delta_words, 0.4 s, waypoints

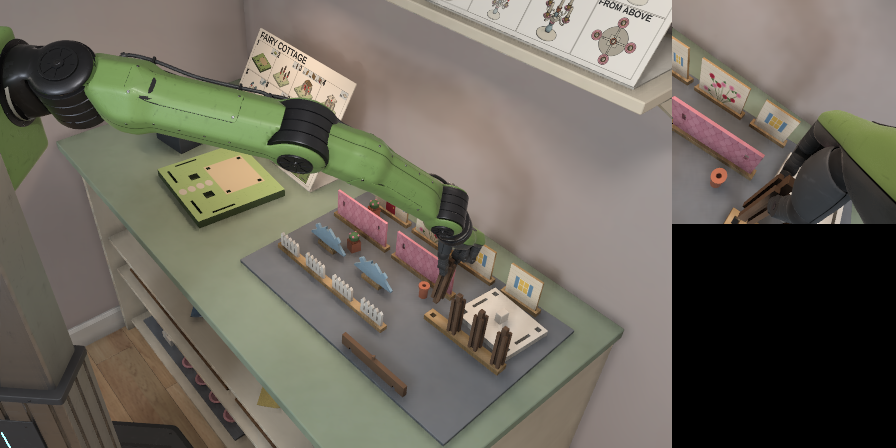R 226 881 926, -13 99 -2, 72 11 69, 5, tips 15 33 124, 16 62 125, 7 45 63, -10 43 56. Base. Camera 1859, 1 64 77, 100 -1 0

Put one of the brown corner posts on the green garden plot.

R right 12 up 65 away 5 tipaway 1 ccw 4 tipleft 5 close 5t501509498i501492498m500500500r500500500 B500500500
